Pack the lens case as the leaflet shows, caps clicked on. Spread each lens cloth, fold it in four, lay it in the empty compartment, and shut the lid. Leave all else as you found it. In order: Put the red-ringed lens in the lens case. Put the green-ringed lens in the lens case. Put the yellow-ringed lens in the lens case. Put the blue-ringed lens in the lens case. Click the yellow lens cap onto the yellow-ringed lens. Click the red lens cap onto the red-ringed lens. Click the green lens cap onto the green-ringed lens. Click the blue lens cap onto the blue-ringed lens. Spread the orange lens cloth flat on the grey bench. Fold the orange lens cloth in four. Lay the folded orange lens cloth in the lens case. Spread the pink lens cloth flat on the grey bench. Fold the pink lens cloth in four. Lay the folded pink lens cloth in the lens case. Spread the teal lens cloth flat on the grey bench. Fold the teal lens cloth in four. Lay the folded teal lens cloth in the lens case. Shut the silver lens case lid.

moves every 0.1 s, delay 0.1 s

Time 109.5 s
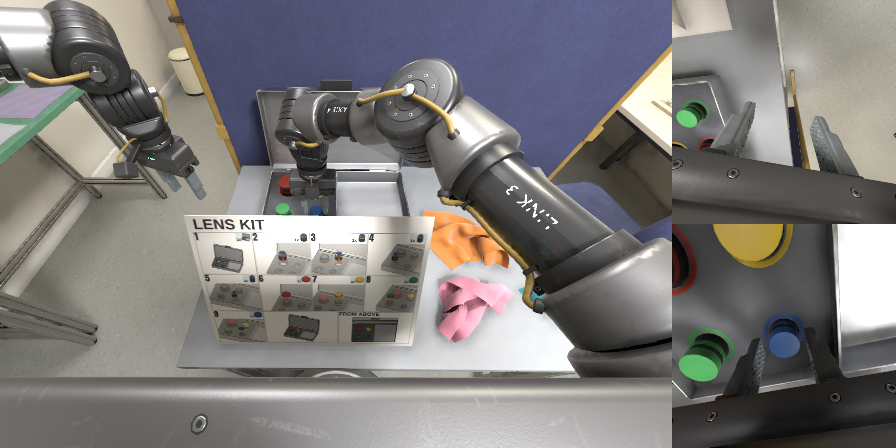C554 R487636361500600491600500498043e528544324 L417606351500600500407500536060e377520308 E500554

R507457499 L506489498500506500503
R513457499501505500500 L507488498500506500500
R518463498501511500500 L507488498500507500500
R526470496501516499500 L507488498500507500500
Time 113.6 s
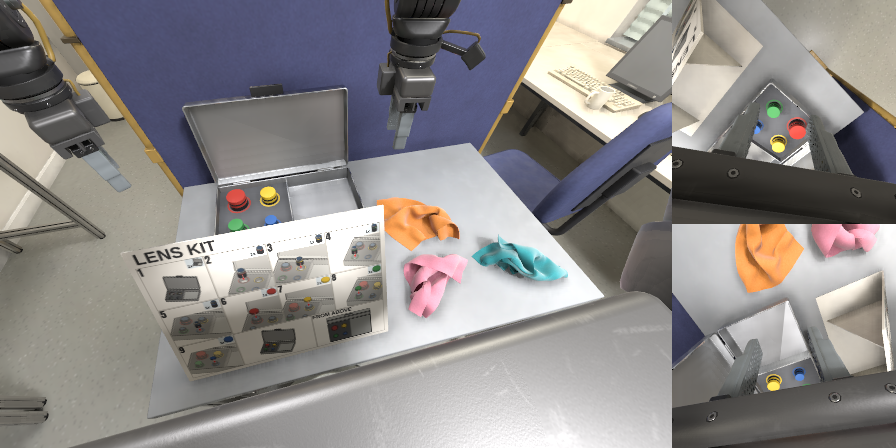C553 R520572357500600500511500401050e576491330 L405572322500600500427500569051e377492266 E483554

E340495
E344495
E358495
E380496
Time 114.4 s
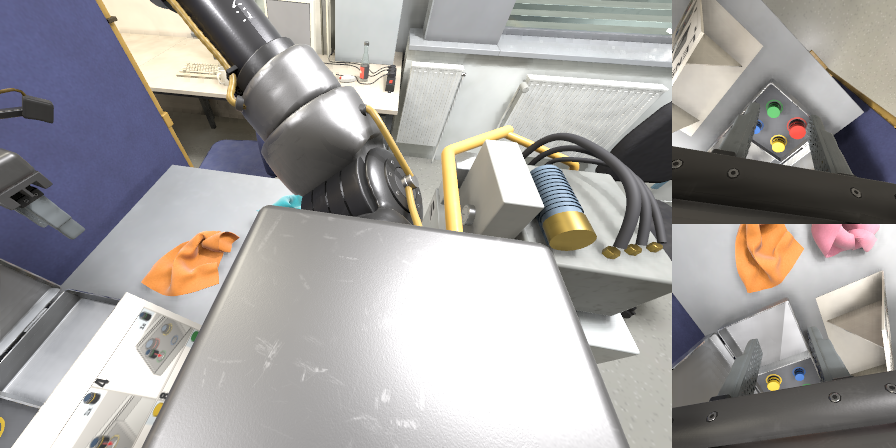C551 R398573306500600500594500466050e446491344 L378572187500600500406500465051e415492138 E419552

hold
hold
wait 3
E510501
E532502
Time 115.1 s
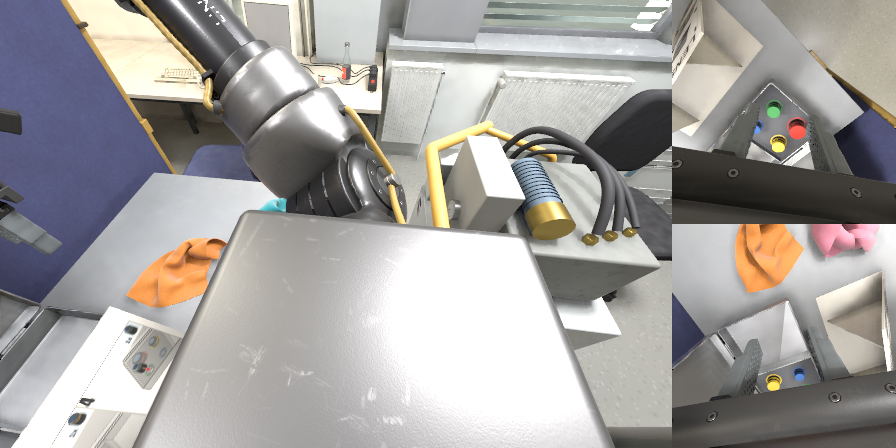C551 R395573302500600500595500469050e442491342 L379572183500600500407500462051e418492135 E417552

E563503
E595505
E624507
E645508
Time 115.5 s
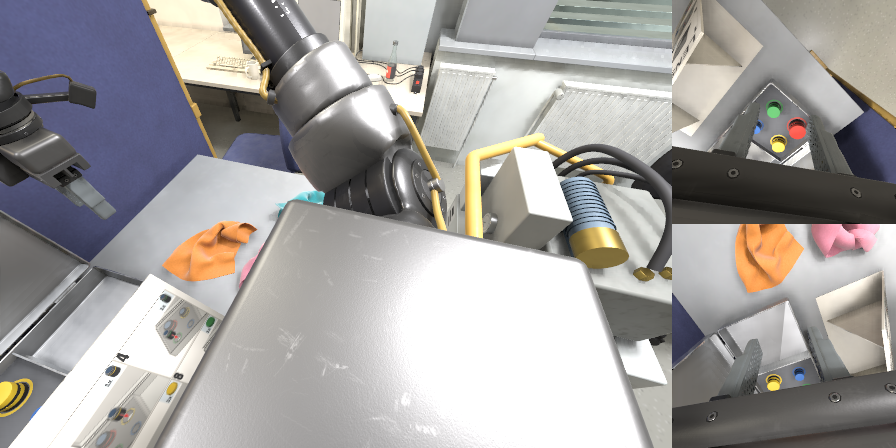C551 R412572322500600500587500450050e466491351 L372572209500600500402500482051e400492154 E429552

E657508
E660508
E654508
E637508
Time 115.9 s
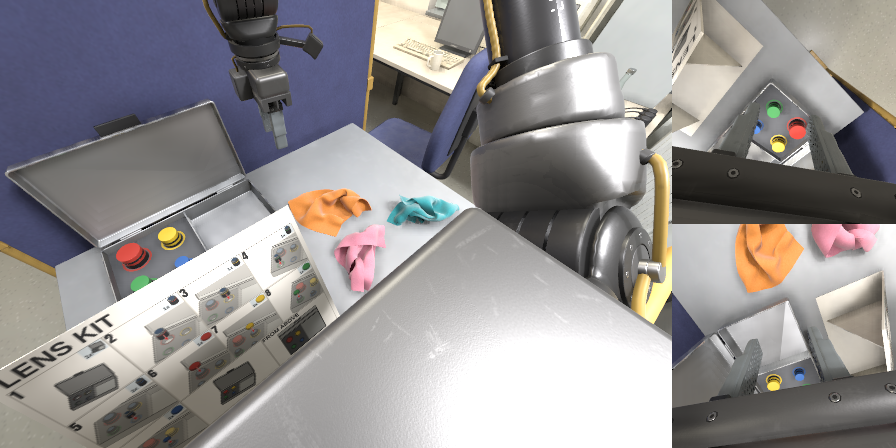C553 R483572357500600500540500408050e544491348 L383572290500600500410500544051e373491229 E465554

E612506
E581505
hold
hold
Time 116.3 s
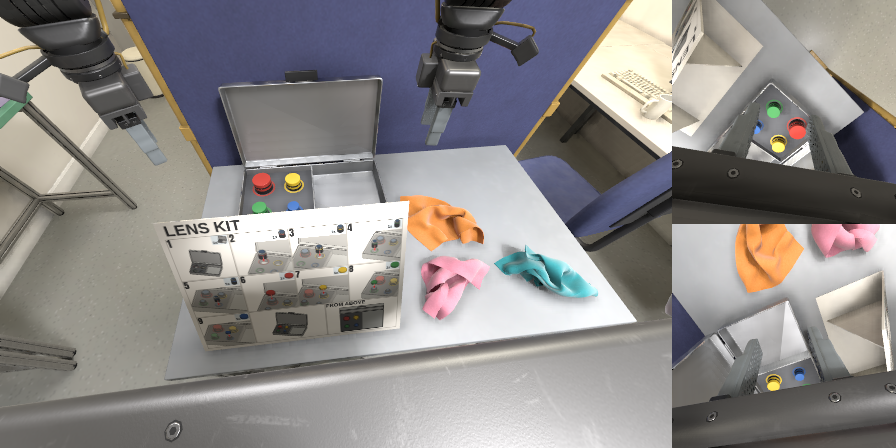C555 R551571348500600500486500401050e598490308 L431571344500600500447500585051e390491297 E497556

hold
hold
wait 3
B500500499
B500500496
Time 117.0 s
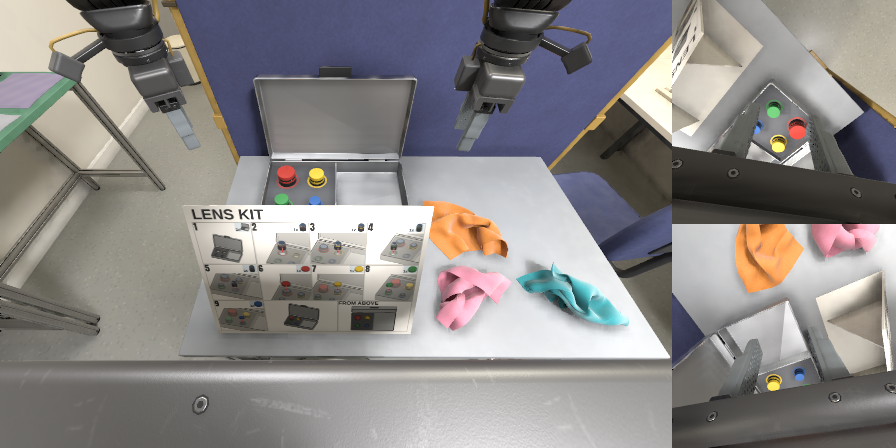C555 R556571345500600500481500402050e601490304 L436571347500600500451500587051e393491302 E500556

B500500489
B500500481
B500500473
R502500499 L502499500 B500500466
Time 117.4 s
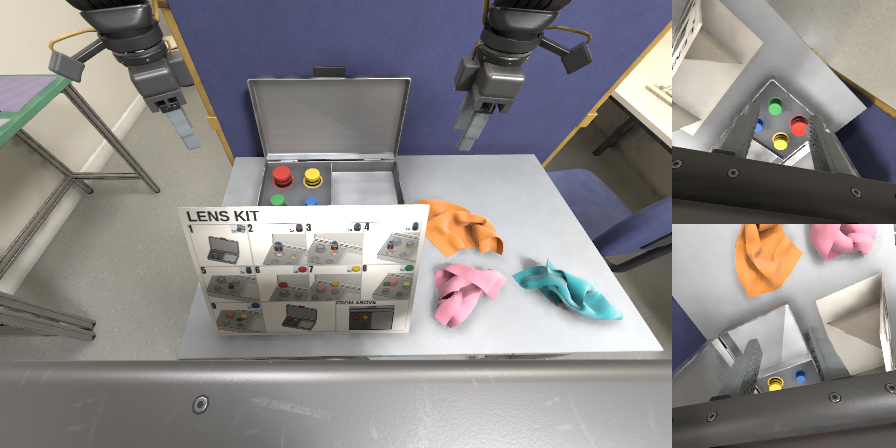C555 R556571345500600500481500402050e602490303 L436571347501600500451500587051e394491303 E500556

B500500458
L502500500 B500500452
R501500500 B500500446
B500500441
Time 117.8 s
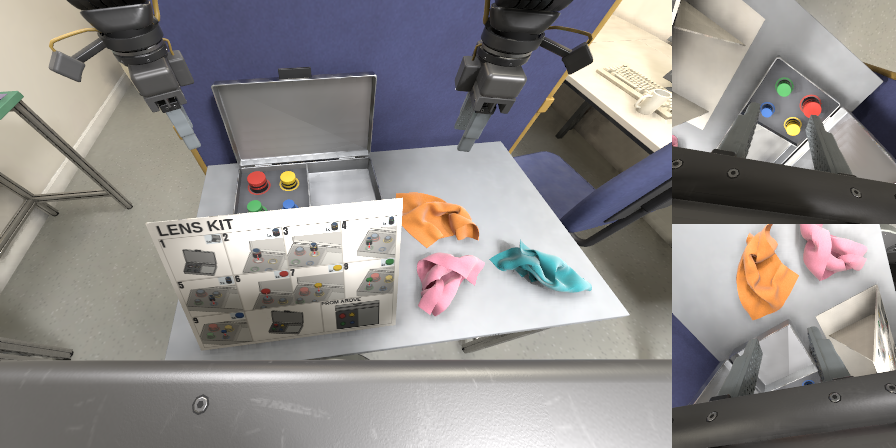C555 R556571345500600500481500402050e602490304 L436571347500600500451500587051e393491302 E500556

L501499500 B500500436
R501500499 B500500430
B500500425
B500500422
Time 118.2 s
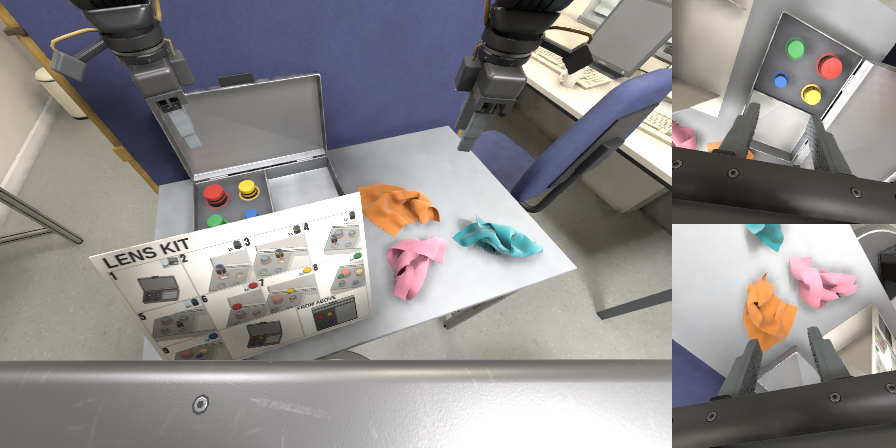C555 R557571345500600500481500402050e604490301 L436571347500600500451500587051e395491305 E500556

L501500500 B500500418
B500500416
B500500415
B500500414
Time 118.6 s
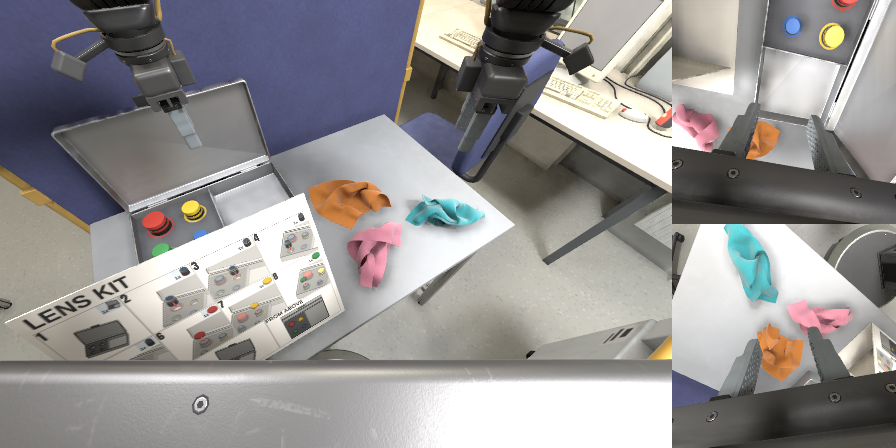C555 R556571345500600500481500402050e602490303 L436571347500600500451500587051e393491302 E500556

B500500413
B500500415
B500500415
B500500418
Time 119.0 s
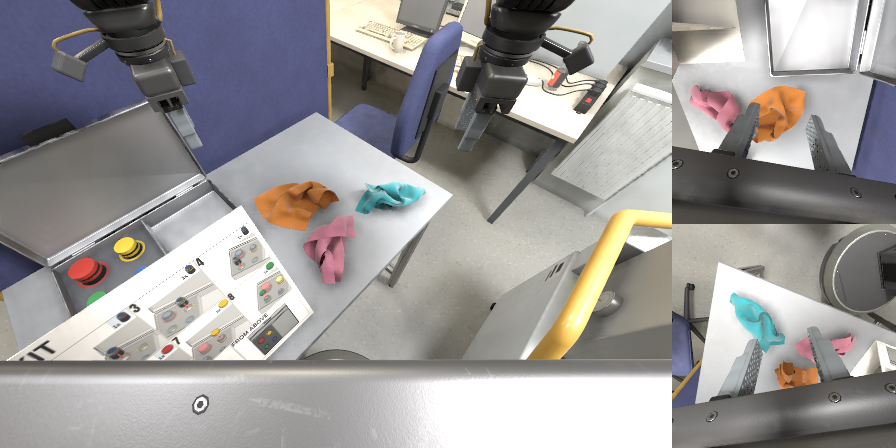C555 R556571345500600500481500402050e604490300 L436571347500600500451500587051e396491305 E500556

B500500420
B500500423
B500500425
B500500431
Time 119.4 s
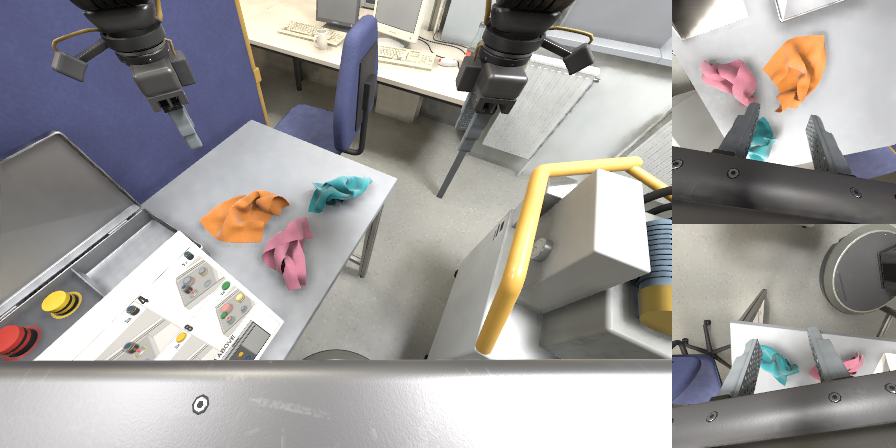C555 R556571345500600500481500402050e604490301 L436571347500600500451500587051e395491305 E500556

B500500435
L499500499 B500500442
B500500447
B500500454
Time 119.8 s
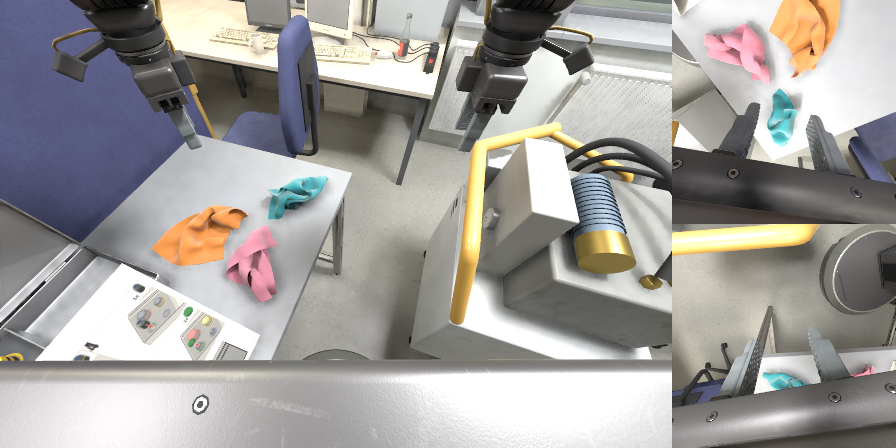C555 R556571345500600500481500402050e603490302 L436571347500600500451500587051e394491304 E500556

R499499500 B500500460
B500500467
R499500500 L499499500 B500500474
B500500482
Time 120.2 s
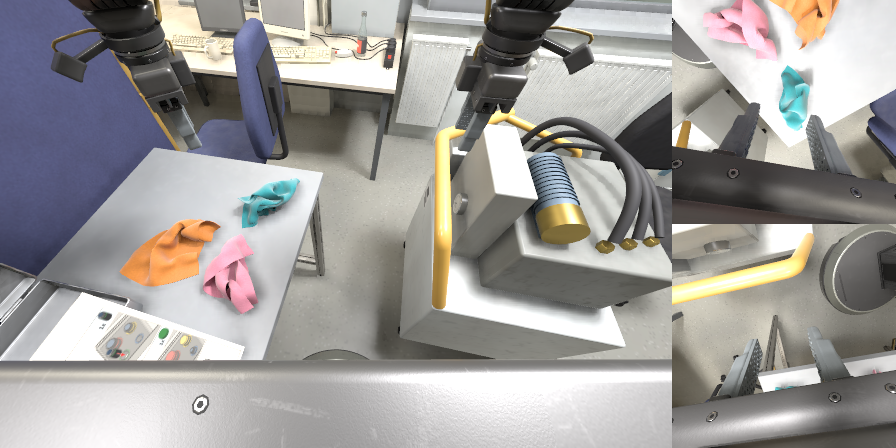C555 R556571345500600500481500402050e602490303 L436571347500600500451500587051e393491303 E500556

R498500500 L498500499 B500500490
B502500498
B509500508
B522500520
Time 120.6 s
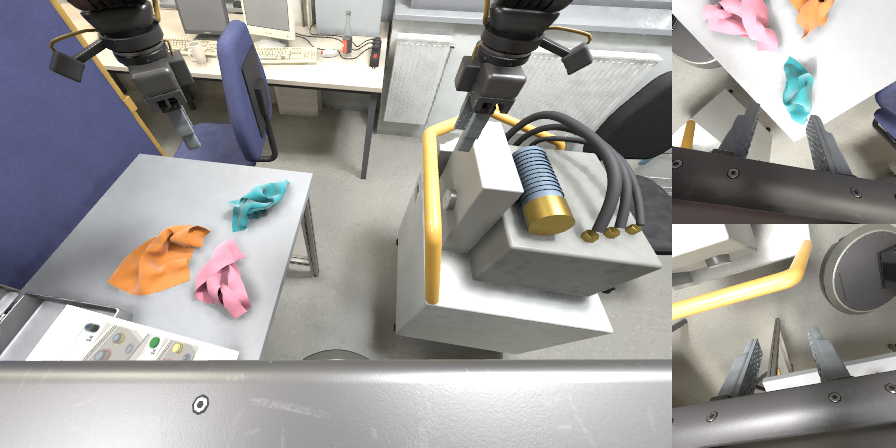C555 R556571345500600500481500402050e601490306 L436571347500600500451500587051e392491303 E500556

R499501503 L499501503 B535501532
R498502506 L498503505 B545502542
B554502550
R497500502 B561503554
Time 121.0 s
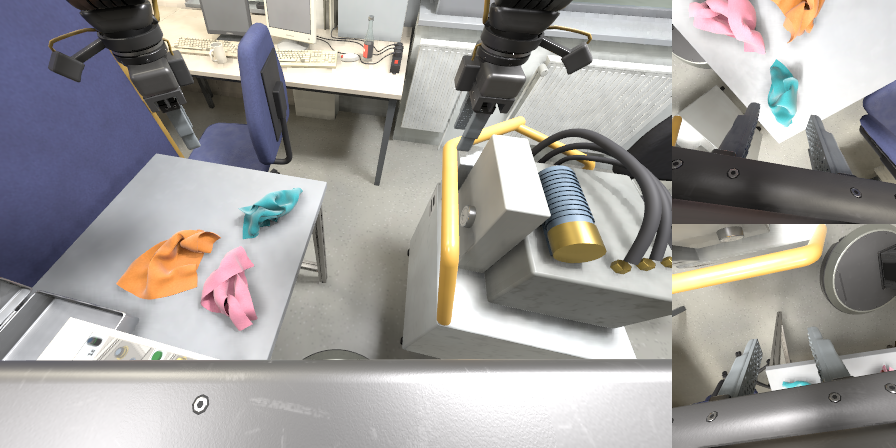C555 R556571346500600500481500402050e599490309 L435571347500600500451500587051e390491303 E500556

B564503557
R499500500 B566504559
L499500500 B564503557
B558503551
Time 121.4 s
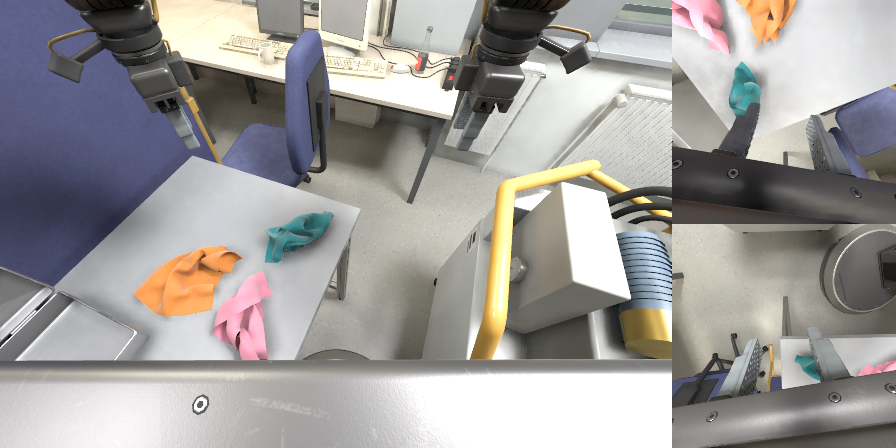C555 R556571346500600500481500402050e599490309 L435571346500600500451500587051e390491303 E500556

B551502545
B542502538
R501498496 B530501527
B517501514
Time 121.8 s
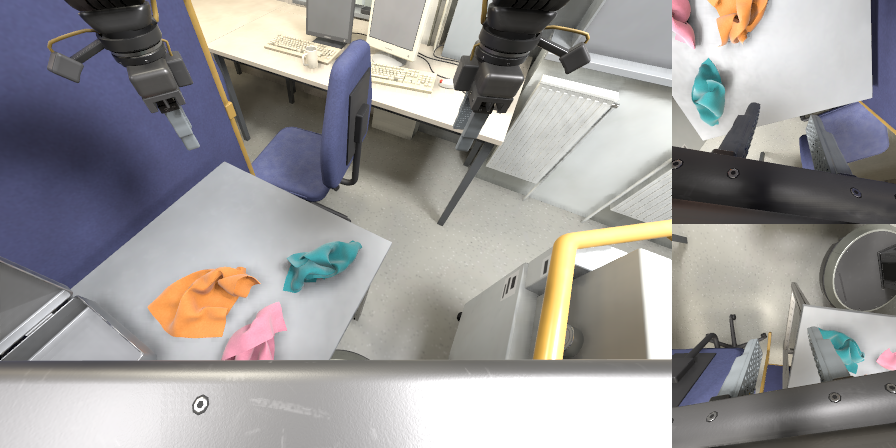C556 R556572345500600499481500402050e601490305 L435571346500600500451500587051e392491301 E500556

R503498496 L503498497 B506501507
B500501510
B499501522
R498499499 L498499499 B500501536
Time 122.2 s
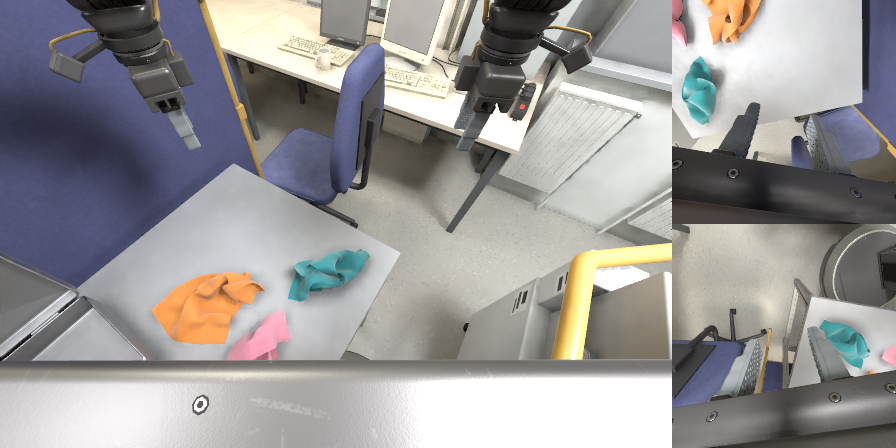C555 R556571345500600500481500402050e601490303 L436571347500600500451500587051e392491302 E500556

B500501548
R496501502 L496502501 B500501558
R498500500 L498500499 B500501565
B499501572
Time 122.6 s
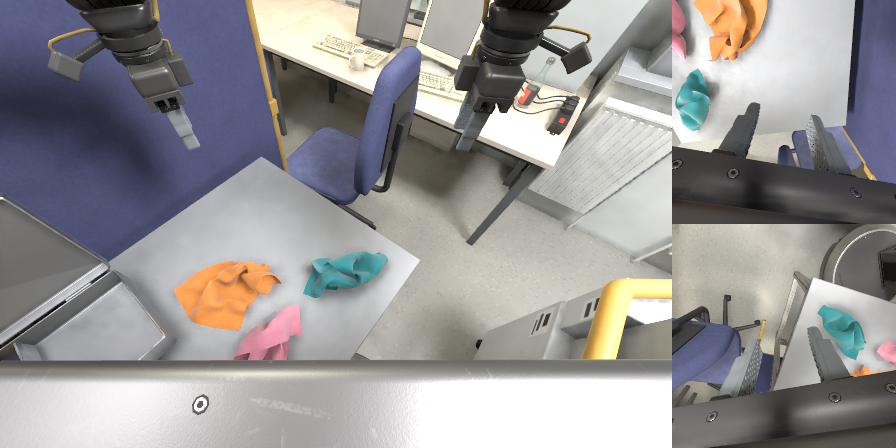C556 R556571345500600500481500402050e599490306 L436571346500600500451500587051e390491298 E500556

B499501576
L499500499500499500500 B500501579
B500501579
R498500501 B499501576
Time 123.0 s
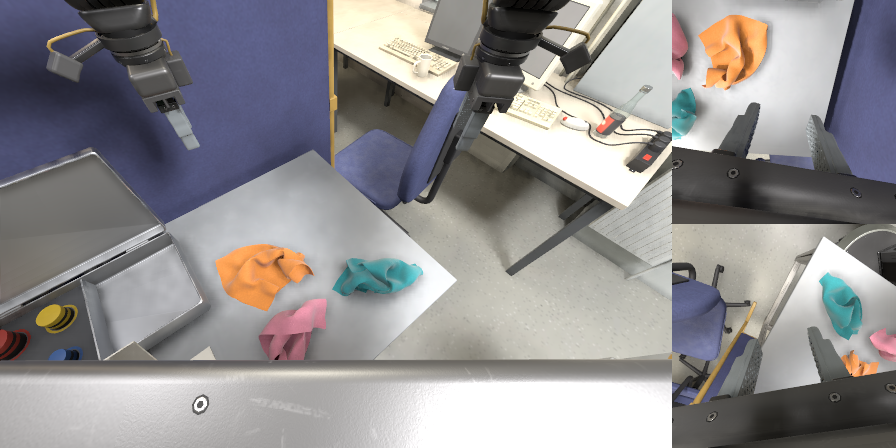C555 R556571346500600500481500402050e599490307 L435571346500600500450500587051e390491299 E500556

B499501573
B500501566
L502499499 B500501559
R502500500 B499501548
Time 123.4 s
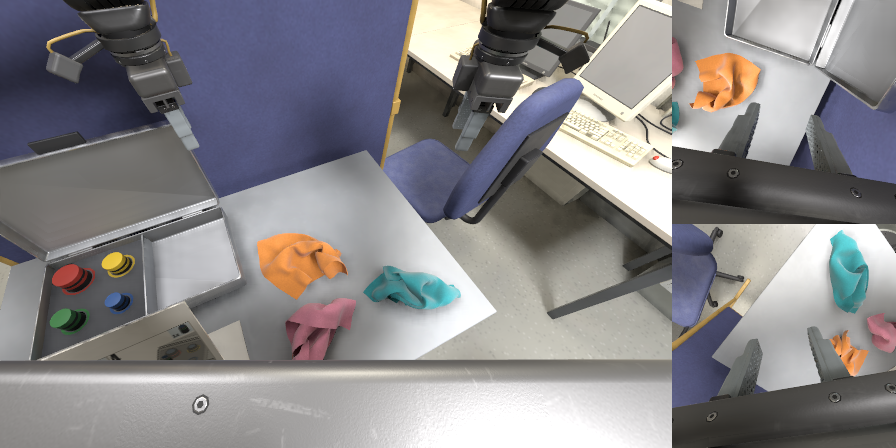C555 R555571346500600500481500402050e601490304 L435571346500600500450500587051e392491302 E500556

L502500501 B499501537
B500501526
R502500499 B500501513
R502500499 L502500501500501501500
